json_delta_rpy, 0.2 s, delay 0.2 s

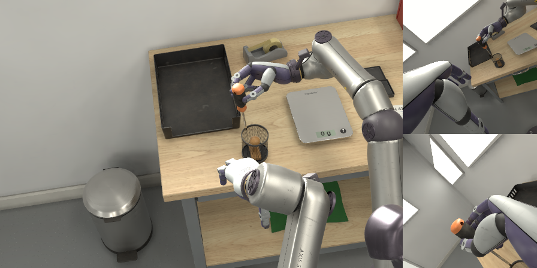R 575 -338 282, 7 98 -19, 100 -8 -3, 26, tips 17 28 137, 24 71 138, 5 71 138, -11 28 71. L 319 -42 387, 0 0 -100, -90 44 0, 106, tips 17 12 136, 28 -115 137, 5 -116 138, -18 -116 134. Camera -35 423 1348, 45 -44 -78, -76 -64 -8

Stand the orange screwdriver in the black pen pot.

{"right": {"grip": 0.10}}
